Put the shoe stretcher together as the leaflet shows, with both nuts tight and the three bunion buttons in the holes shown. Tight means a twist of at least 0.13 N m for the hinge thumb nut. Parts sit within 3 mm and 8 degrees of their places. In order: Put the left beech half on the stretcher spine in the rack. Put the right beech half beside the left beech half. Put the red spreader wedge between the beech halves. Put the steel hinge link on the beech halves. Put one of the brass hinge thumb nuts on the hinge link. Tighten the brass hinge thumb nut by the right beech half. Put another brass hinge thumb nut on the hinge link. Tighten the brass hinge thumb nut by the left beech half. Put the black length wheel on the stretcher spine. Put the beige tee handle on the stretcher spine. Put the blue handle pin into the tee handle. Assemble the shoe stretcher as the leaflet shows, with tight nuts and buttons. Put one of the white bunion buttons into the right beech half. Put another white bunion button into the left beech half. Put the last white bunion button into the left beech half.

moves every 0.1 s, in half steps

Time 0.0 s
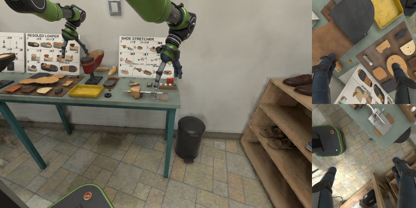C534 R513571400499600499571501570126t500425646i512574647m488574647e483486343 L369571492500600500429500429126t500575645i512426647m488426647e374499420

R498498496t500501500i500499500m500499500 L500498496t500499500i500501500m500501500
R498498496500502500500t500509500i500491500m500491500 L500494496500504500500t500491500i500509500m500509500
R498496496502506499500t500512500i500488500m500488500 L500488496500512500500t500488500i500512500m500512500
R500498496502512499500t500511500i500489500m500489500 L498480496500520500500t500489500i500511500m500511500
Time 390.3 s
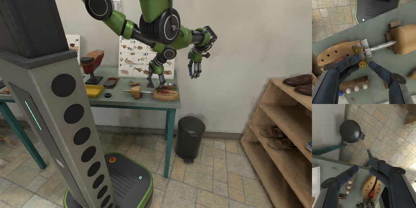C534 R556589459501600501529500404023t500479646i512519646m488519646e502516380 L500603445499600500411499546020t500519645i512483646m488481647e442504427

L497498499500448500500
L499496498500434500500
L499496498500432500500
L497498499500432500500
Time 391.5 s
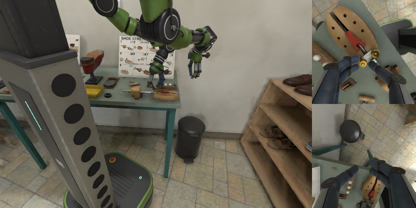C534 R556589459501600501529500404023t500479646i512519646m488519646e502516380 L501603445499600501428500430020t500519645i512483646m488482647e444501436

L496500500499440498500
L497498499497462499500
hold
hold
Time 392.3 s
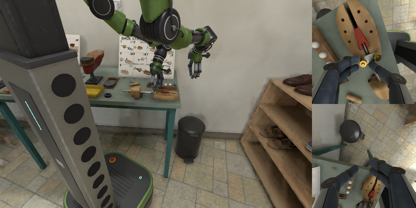C534 R556589459501600501529500404023t500479646i512519646m488519646e502516380 L501603445500600500445499416020t500519645i512483646m488482647e440503436

hold
Lm500505500
Lt500496500i500504500m500505500
Lt500499500i500499500m500501500
Lt500496498i500502499m500502499
Lt500493497i500504498m500504498
Lt500492496i500506498m500506497
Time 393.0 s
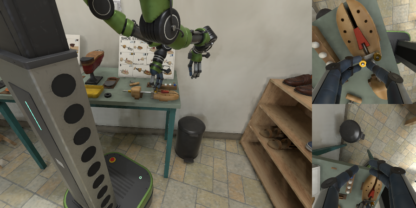C534 R556589459501600501529500404023t500479646i512519646m488519646e502516380 L501603445499600500445499416008t500513644i512487646m488488646e440504436

Lt500493497
hold
L498498501500508500500
L498498501500524500500
L497496499502540499500
L496496500502550499500
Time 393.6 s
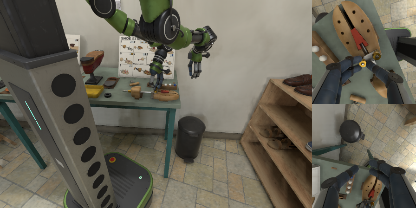C534 R556589459501600501529500404023t500479646i512519646m488519646e502516380 L501603445500600500436499424008t500513644i512487646m488488646e442502436

L496496500500554500500
L496496502500554500500
L498496501500554500500
L498496501500552500500
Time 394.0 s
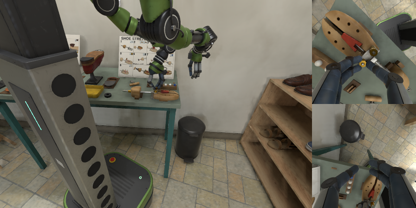C534 R556589459501600501529500404023t500479646i512519646m488519646e502516380 L501603445500600500414500449008t500513644i512487646m488488646e446500435

L497498499500552500500
L497498499500552500500
L496498500500554500500
L496498500502554499500
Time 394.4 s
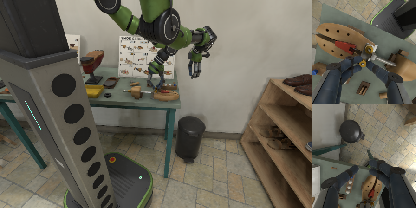C534 R556589459501600501529500404023t500479646i512519646m488519646e502516380 L501603445500600499402500480008t500513644i512487646m488488646e449498433

L496498500502554499500
L496496500502554499500
L497496499500552500500
L497498499501552502500
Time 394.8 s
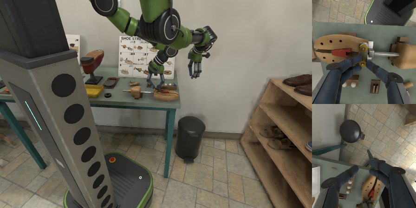C534 R556589459501600501529500404023t500479646i512519646m488519646e502516380 L501603445500600500401500513008t500513644i512487646m488488646e446501430

L498498501500552500500
L497498499502554499500
L497498499502546499500
L497498499502530499500
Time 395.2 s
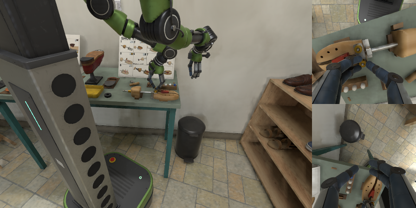C534 R556589459501600501529500404023t500479646i512519646m488519646e502516380 L501603446500600500410500544008t500513644i512487646m488488646e443503428

hold
hold
L497498499500500500500
hold
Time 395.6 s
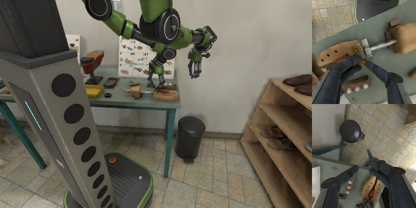C534 R556589459501600501529500404023t500479646i512519646m488519646e502516380 L501603446500600500413500549008t500513644i512487646m488488646e442504427

hold
Lt500496499i500503499m500503499
Lt500499500i500501500m500501500
Lt500501500i500499500m500499500
Lt500502500i500497500m500497500
Lt500503500i500497500m500497500
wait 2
Lt500502500i500499500m500498500
L497498499500492500500t500502500i500499500
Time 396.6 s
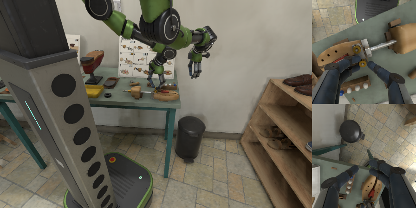C534 R556589459501600501529500404023t500479646i512519646m488519646e502516380 L501603446500600500413500549015t500517645i512484646m488484646e442504427

L497498497500470500500i500498500
L497498497500448500500t500502500m500499500
L497498499500434500500
L497496499500430500500
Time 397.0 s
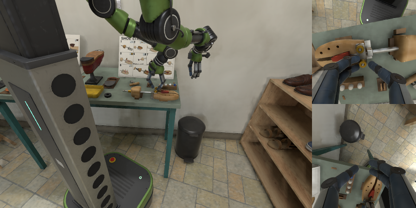C534 R556589459501600501529500404023t500479646i512519646m488519646e502516380 L501603445500600500403500525019t500519645i512482646m488483646e446501429

L497498499500432500500
L497498499500432500500
L497498499500432500500
L497498499499432498500
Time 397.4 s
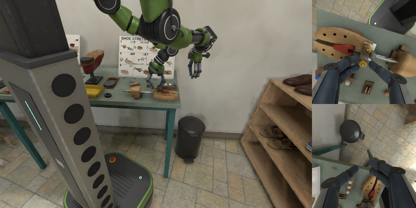C534 R556589459501600501529500404023t500479646i512519646m488519646e502516380 L501603445499600501402500482020t500519645i512482646m488483646e449498433

L497498499499432498500
L497498497497432499500
L497496499498432501500
L497498499500432500500
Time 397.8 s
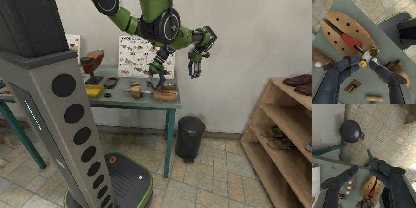C534 R556589459501600501529500404023t500479646i512519646m488519646e502516380 L501603445499600500418500443020t500519645i512482646m488483646e446500436

L497498499500432500500
L497498497499440498500
L497498497499462498500
L497498499
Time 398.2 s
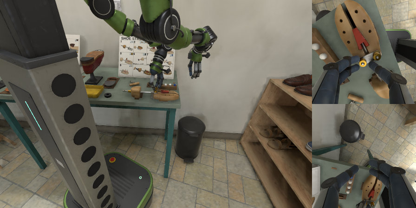C534 R556589459501600501529500404023t500479646i512519646m488519646e502516380 L501603445499600500444500417020t500519645i512482646m488483646e440504436

hold
hold
Lt500499500i500502500m500501500
Lt500496500i500504500m500504500
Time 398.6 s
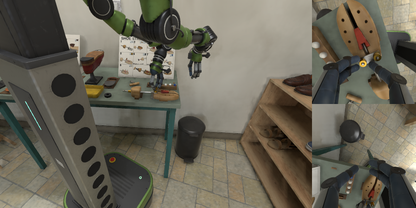C534 R556589459501600501529500404023t500479646i512519646m488519646e502516380 L501603445500600500445500416020t500519645i512482646m488483646e440504436

hold
Lt500496500i500504500
Lt500496500i500504500m500504500
Lt500496500i500504500
Lt500499500i500501500m500501500
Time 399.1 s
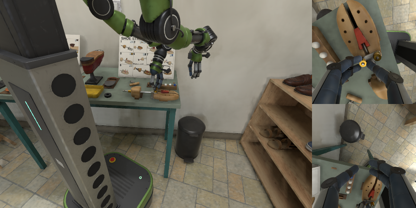C534 R556589459501600501529500404023t500479646i512519646m488519646e502516380 L501603445500600500445500416009t500513645i512487646m488487646e440504436

Lt500497498i500503498m500503498
Lt500494497i500505498m500505498
hold
Lt500493497i500505498m500506498
L497498499500514500500t500494498
L496498500500532500500i500505498
L496498500500548500500
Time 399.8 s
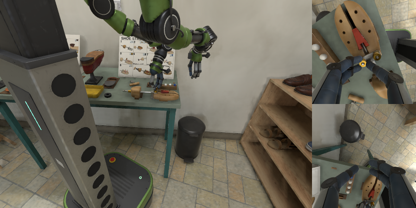C534 R556589459501600501529500404023t500479646i512519646m488519646e502516380 L501603445500600500439500421008t500513644i512488646m488488646e441503436

L496498500500552500500
L496498500500554500500
L497498499500554500500
L497498499500554500500
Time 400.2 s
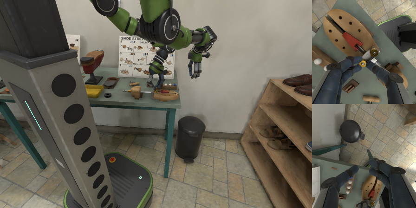C534 R556589459501600501529500404023t500479646i512519646m488519646e502516380 L501603445500600500416500445008t500513644i512488646m488488646e446500435

L497498499500554500500
L497498499500552500500
L496498500500552500500
L496498500502552499500
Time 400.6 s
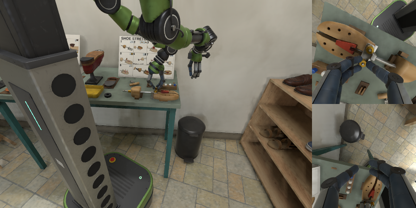C534 R556589459501600501529500404023t500479646i512519646m488519646e502516380 L501603445500600499403500475008t500513644i512488646m488488646e449498434

L496498500502554499500
L495498498502554499500
L496498500500554500500
L497498499500554500500
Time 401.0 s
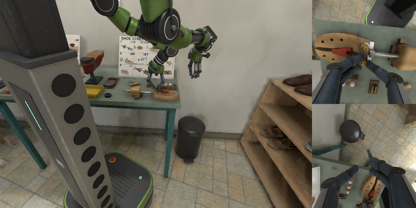C534 R556589459501600501529500404023t500479646i512519646m488519646e502516380 L501603445500600500400500509008t500513644i512488646m488488646e447500431

L497498499500554500500
L497498499502552499500
L497498499502552499500
L497498499500538500500
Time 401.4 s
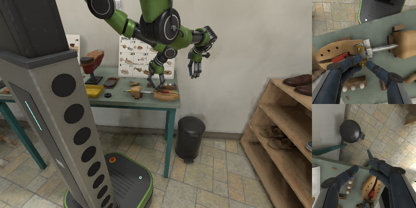C534 R556589459501600501529500404023t500479646i512519646m488519646e502516380 L501603446500600500409500541008t500513644i512488646m488488646e443503428

L497498499500520500500
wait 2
Lt500495498m500504498
Lt500498499i500502499m500502499
Lt500501500i500499500m500499500
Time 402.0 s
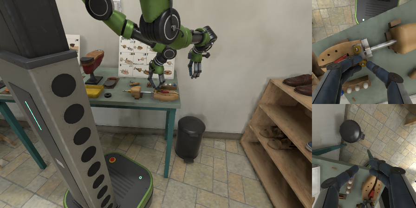C534 R556589459501600501529500404023t500479646i512519646m488519646e502516380 L501603446500600500413500549009t500514644i512487646m488488646e442504427

Lt500502500i500498500m500498500
Lt500503500i500497500m500497500
Li500497500
Lm500498500
hold
Lt500502500i500499500m500498500
L497500499500482500500t500502501i500498501
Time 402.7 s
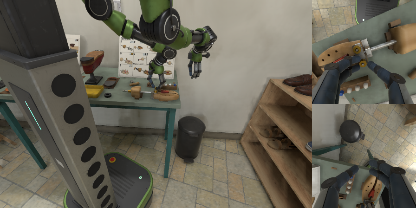C534 R556589459501600501529500404023t500479646i512519646m488519646e502516380 L501603446500600500413500549016t500517645i512484646m488484646e442504427

L496500500500458500500t500502501m500498501
L497498499500440500500
L497498499500432500500
L497498499500430500500
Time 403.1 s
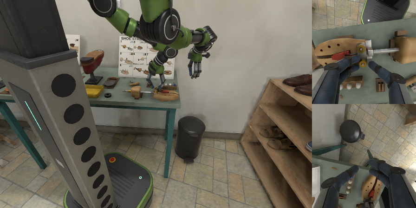C534 R556589459501600501529500404023t500479646i512519646m488519646e502516380 L501603445500600500402500520019t500519645i512482647m488482647e446500430

L497496499500430500500
L495496498500432500500
L497496497500432500500
L497498497500432500500
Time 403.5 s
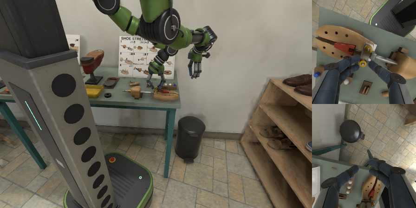C534 R556589459501600501529500404023t500479646i512519646m488519646e502516380 L501603445500600501403500477019t500519645i512482647m488482647e448499433

L497498499500432500500
L497500499497432499500
L497500499497432499500
L497498499499432498500
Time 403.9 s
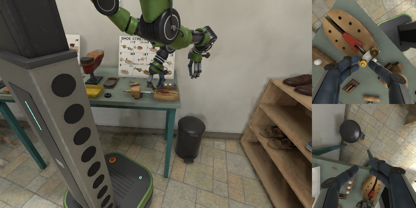C534 R556589459501600501529500404023t500479646i512519646m488519646e502516380 L501603445500600500421500438019t500519645i512482647m488482647e445500436

L497498499500434500500
L497498499500450500500
hold
hold
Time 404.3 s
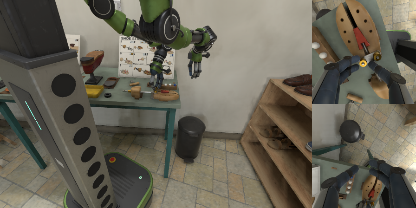C534 R556589459501600501529500404023t500479646i512519646m488519646e502516380 L501603445499600500445500416019t500519645i512482647m488482647e440503436

hold
Lt500497500i500503500m500503500
Lt500495500i500506500m500506500
Lt500495500
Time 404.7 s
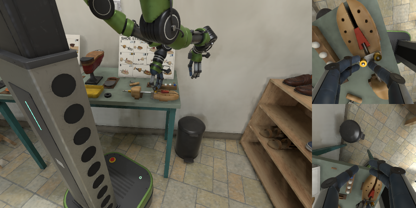C534 R556589459501600501529500404023t500479646i512519646m488519646e502516380 L501603445499600500445500416015t500517646i512484647m488484647e440503436

Lt500495500i500506500m500506500
Lt500497499i500503499m500503499
Lt500493498i500506498m500506498
Lt500492497i500507498m500506498
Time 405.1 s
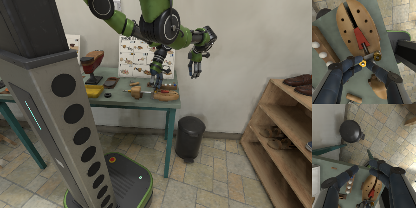C534 R556589459501600501529500404023t500479646i512519646m488519646e502516380 L501603445499600500445500416006t500512645i512489646m488489646e440503436

Lt500492497i500507498m500506498
Lt500492497i500507497
L497498499499514498500t500493497i500507497m500505498
L497498499499534498500t500495498i500506497m500503498
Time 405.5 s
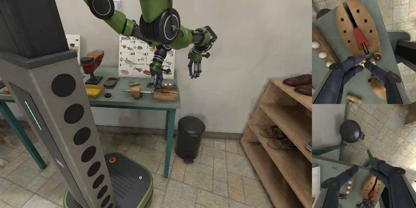C534 R556589459501600501529500404023t500479646i512519646m488519646e502516380 L501603445500600500444499417000t500509644i512490647m488492646e440503436

L498498501500548500500t500496499i500506498m500503499
L498500501500552500500t500497499m500502499
L498500501500552500500i500504498
L498498501502554499500t500497499m500501500
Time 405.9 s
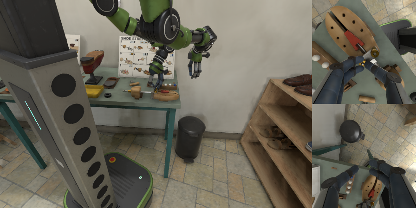C534 R556589459501600501529500404023t500479646i512519646m488519646e502516380 L501603445499600499421499438000t500509644i512491647m488494645e445500436

L498498501502554499500
L498498501502554499500t500498500i500503499m500499501
L498498501500554500500
L497498499500554500500
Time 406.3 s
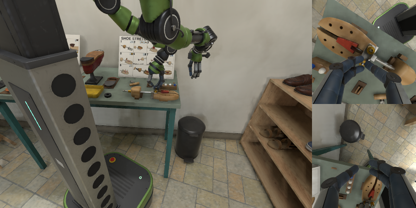C534 R556589459501600501529500404023t500479646i512519646m488519646e502516380 L501603445500600500405500468000t500510645i512491646m488494645e448498434

L497498499500554500500t500499499i500502499
L497498499500554500500t500499500i500501499m500498501
L497498499500554500500t500501500m500497501
L497498499500554500500
